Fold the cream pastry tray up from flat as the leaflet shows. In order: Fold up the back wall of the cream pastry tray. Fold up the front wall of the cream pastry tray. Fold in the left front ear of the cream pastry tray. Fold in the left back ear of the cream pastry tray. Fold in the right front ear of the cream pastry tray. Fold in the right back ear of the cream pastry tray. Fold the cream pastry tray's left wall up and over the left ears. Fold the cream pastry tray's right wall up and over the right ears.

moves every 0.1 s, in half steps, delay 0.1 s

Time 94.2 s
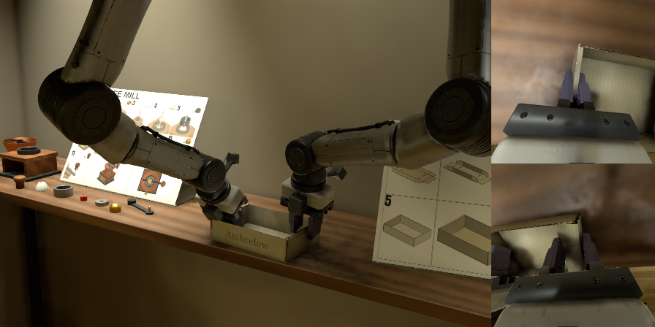C513 R534598515508597525581508442032e584526447 L498602539538577551581500441006e438526459

R504514496520502468500e491508522
R500510494522502471495e496510525
R500506494528502474500e496510522
R500502497531500477500
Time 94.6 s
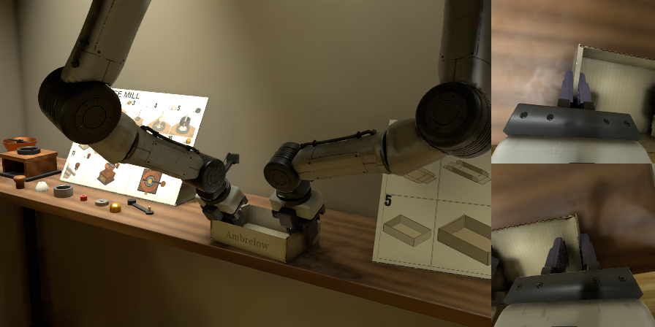C513 R534600515529587541581500441027e583528452 L498602539538577551581500441006e438526459

R499500496526500481500
R502500496520500484490
R505500493512500489473
R503500494
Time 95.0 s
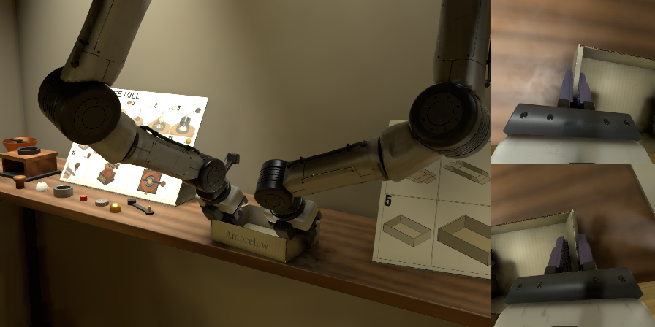C513 R535600513539575553581499441014e580528453 L498602539538577552581500441006e437526459

R502500496
R500500497
hold
hold
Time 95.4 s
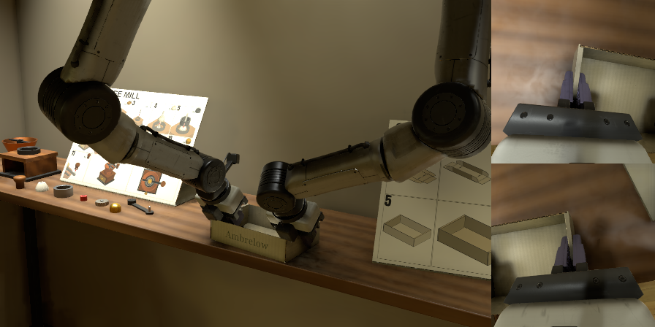C513 R536600513539575553581500441005e581528452 L498602539538577551580500441006e437526459

hold
R500504497501498501509
R500510497
R501514499
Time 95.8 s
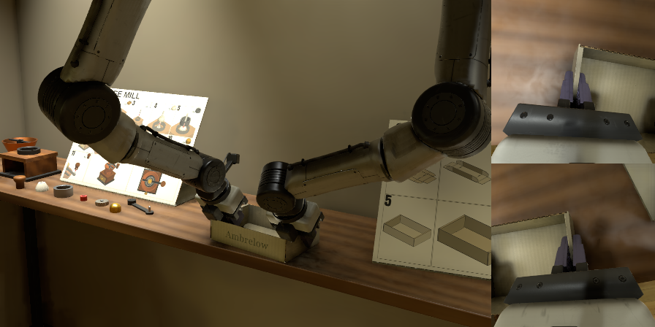C513 R536601513539575553581500441005e581528452 L498602539538577551580500441006e437526459

R500520500
R500524500
R501524501
hold
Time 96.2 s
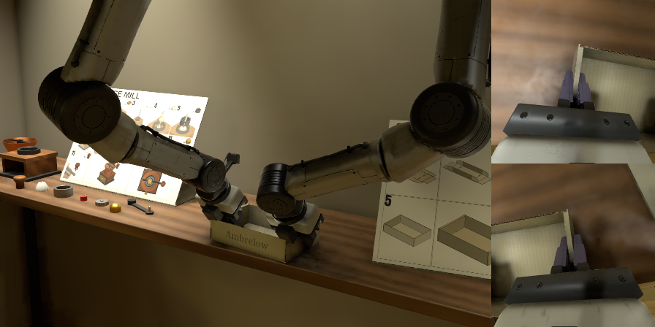C513 R536602513539576552581500441007e581528453 L498602539538577551580500441006e437526459

R501520501
hold
hold
R503514500504498496523 L504510499503500494524
R503510500 L504506499
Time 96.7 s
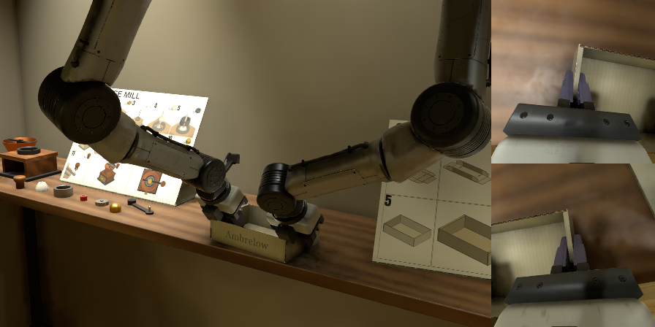C513 R536602513538577552581500441007e581528452 L498602539538577551580500441006e437526459

R503506500 L504504499
R503500500504498499500 L504500499
R503496500 L504494499503500497500
R503490500500500500500 L501488499500498500500
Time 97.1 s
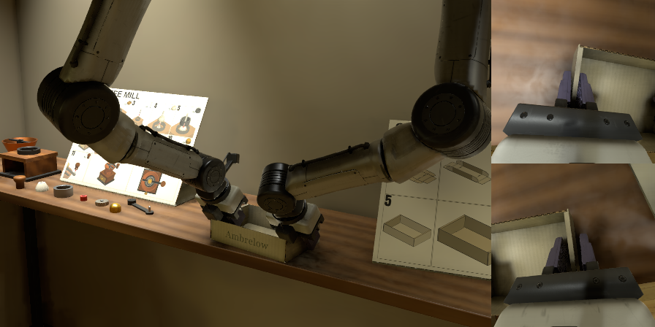C513 R536602513537577553581500442030e581528452 L499602539539577551580499441020e437526459

R503476500493500504500 L499476501494498505500
R503466500487500509540 L496468501487500509540
R501458501482500513540 L496458501482500513540
R500454500481500515540 L497452500480498513536
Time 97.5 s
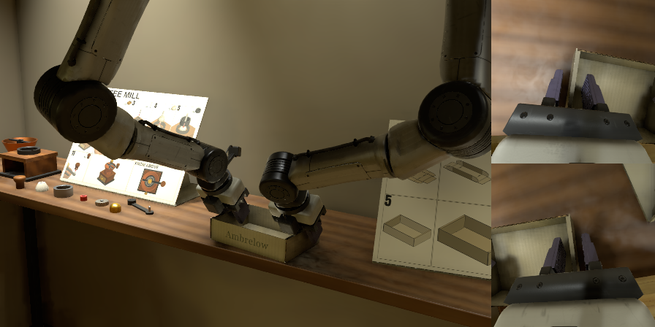C513 R536596512534581547581500442030e584526448 L498596539534582546581499441044e435525460

R500450494480500516540e518490478 L493450498477500513500
R502446490479498519540 L487450498474502513500
R503444486482498525533 L483446499470502511500
R504446480483498526500 L482446498469502507500
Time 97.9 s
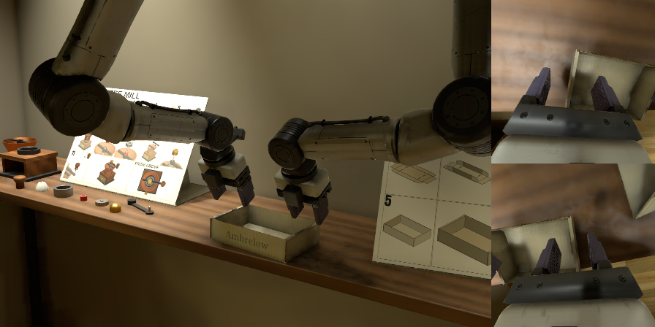C513 R536584511521591534582503442056e588524442 L496585538526592531581497441075e430522466

R504456480486498523500 L483456496474504505500
R503470486491498517500 L485468498481502503500
R502486493497498508500 L493484498489502502500
hold
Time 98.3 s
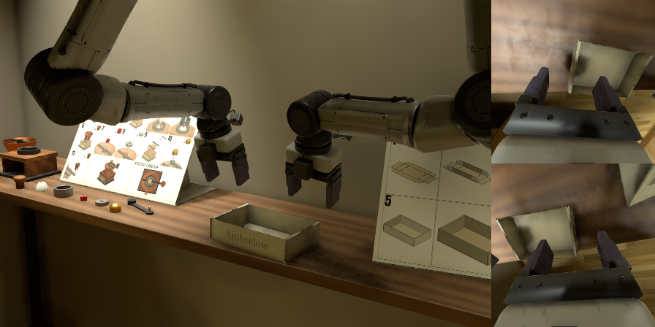C513 R537576508507596526582510443075e592521438 L493576538523596515580490441075e427520471

R500500500
hold
hold
hold
R500502500
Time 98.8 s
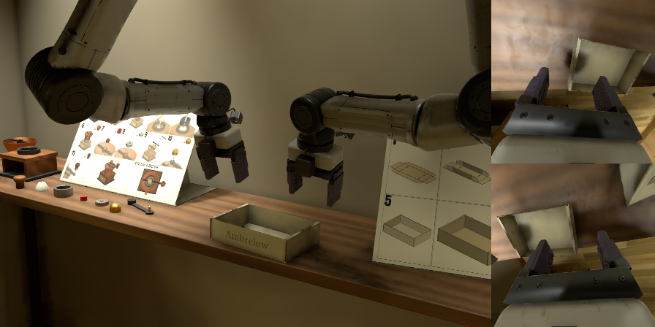C513 R537576507506596527582510443075e592521438 L493576538523596513580489441075e427520472

R497502500 L500502503
hold
hold
hold
hold
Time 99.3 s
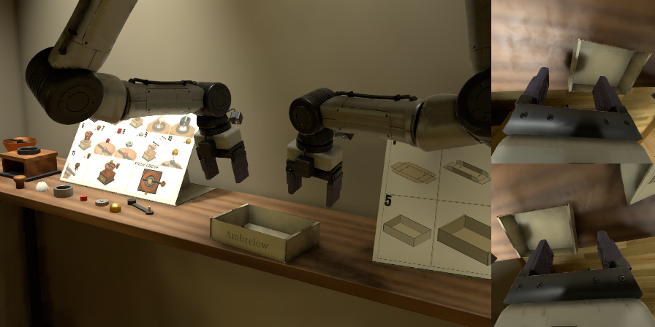C513 R537576507506596527582510443075e592521438 L493576538523596513580489441075e428520472

hold
hold
hold
hold
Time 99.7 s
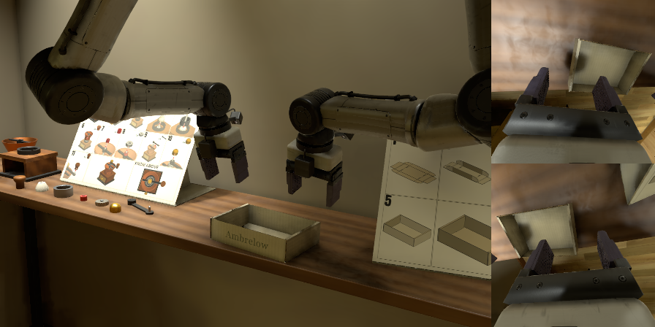C513 R537576507506596527582510443075e592521438 L493576538523596513580489441075e428520472

hold
hold
hold
hold
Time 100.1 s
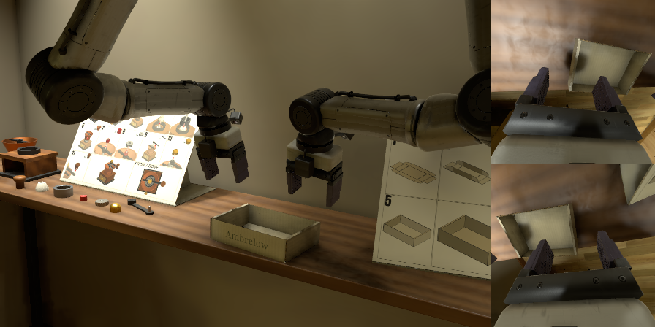C513 R537576507506596527582510443075e592521438 L493576538523596513580489441075e428520472

done
